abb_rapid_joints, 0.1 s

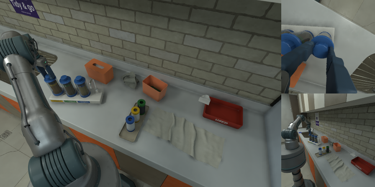R joints -64 59 57 0 63 48, 349 657 212, 0 1 -100, -27 96 1, 40. Torso joints 391. Base. Camera 49 -263 901, 56 33 -76, 53 -85 1
MoveAbsJ [-64.2,58.9,57.1,-0.1,63.3,48.4], vmax, fine, tool0;
g_MoveTo 40.4;
Set_torso [390.7];
Set_base [0.0,0.0,0.0];

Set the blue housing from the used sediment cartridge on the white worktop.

MoveAbsJ [-64.3,58.6,57.3,0.2,63.9,38.6], vmax, fine, tool0;
g_MoveTo 31.0;
Set_base [0.1,-0.1,0.0];
